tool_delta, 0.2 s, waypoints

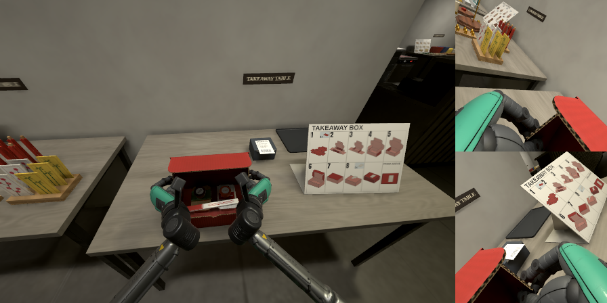R 75 418 380, -31 40 86, 94 0 34, 0, tips 19 38 124, 28 52 126, 7 50 124, -10 43 56, -22 41 51. L -174 416 355, 12 39 91, 99 1 -14, 0, tips 17 -40 124, 24 -54 126, 8 -52 125, -10 -43 56, -22 -42 51. Base. Head -5 35. Camera 1366, 0 63 78, 100 -1 0

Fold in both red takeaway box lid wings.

R499496501502500499500t496532484i492484493m499487493r500500500l501499501 L495504503497498500500t500468483i495519491m497517489r499501501l500500500
